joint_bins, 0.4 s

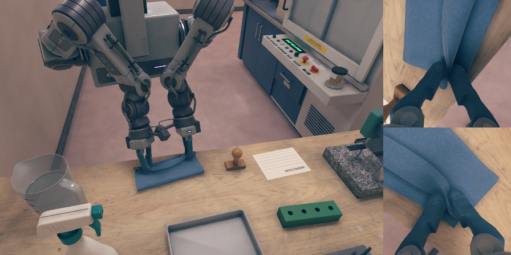R joints 130 -16 43 125 41 15 -18, 334 -52 25, 47 -1 -89, 74 -55 39, 3. L joints 127 -7 42 131 44 22 -57, 328 84 25, 47 -1 -88, -88 2 -47, 3. Torso joints 497. Base. Camera 856 -113 602, -71 28 -64, 36 93 1

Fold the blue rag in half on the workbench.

125 137 138 132 139 127 127 65 132 130 131 132 128 122 129 61 128 128 128 128
